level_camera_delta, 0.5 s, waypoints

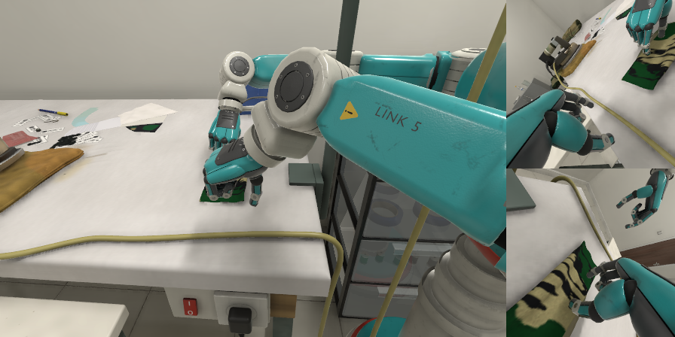R -53 245 429, -14 99 1, -10 -1 -99, 22, tips 10 9 82, 10 53 83, 4 29 49, -6 27 43, -14 26 39. L -31 194 255, -4 99 15, 96 8 -26, 27, tips 10 -6 82, 10 -56 83, 4 -29 49, -6 -27 44, -14 -25 39. Camera 1058, -2 52 85, 100 3 0

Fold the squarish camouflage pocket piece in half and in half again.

R502500501500500500501t500500500i500500500m500500500r500500500l500500500 L500500500t500500500i500500500m500500500r500500500l500500500
